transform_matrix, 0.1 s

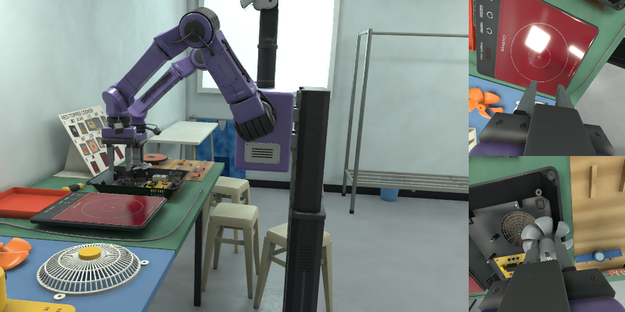R 561 -224 88, 0 0 -100, -1 -100 0, 32. L 475 211 179, 0 0 -100, -99 -16 0, 40. Base. Camera 10 1438 510, 9 -97 -22, -99 -10 4
right matrix: 1.000 -0.009 -0.005 0.561 -0.009 -1.000 -0.005 -0.224 -0.005 0.005 -1.000 0.088; gripper: 0.032
left matrix: 0.163 -0.987 0.000 0.475 -0.987 -0.163 0.002 0.211 -0.002 0.000 -1.000 0.179; gripper: 0.040
base: 0.000 0.000 0.000

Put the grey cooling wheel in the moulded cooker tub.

right matrix: 1.000 -0.008 -0.002 0.573 -0.008 -1.000 0.000 -0.174 -0.002 0.000 -1.000 0.086; gripper: 0.000
left matrix: 0.163 -0.987 -0.001 0.475 -0.987 -0.163 0.002 0.211 -0.002 0.000 -1.000 0.179
